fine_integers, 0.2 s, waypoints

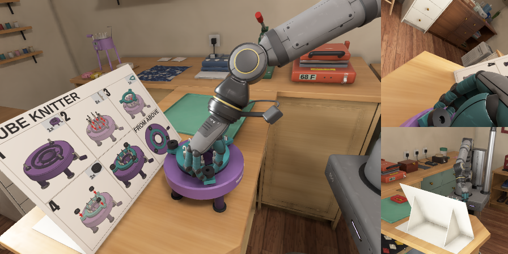R 482 130 120, -1 -1 -100, 78 62 -2, 19, tips 12 23 104, 18 54 106, 3 56 105. Base. Camera 419 448 425, 23 -82 -52, -97 -20 -11
48170,12978,12015,-13634,-28239,254,1946,1222,2323,10397,1840,5435,10578,316,5624,10485,0,0,0

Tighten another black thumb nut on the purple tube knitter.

48232,13040,11985,-18923,-25091,110,429,1440,4269,9796,1717,3926,10076,334,4982,10277,-3,-13,-1
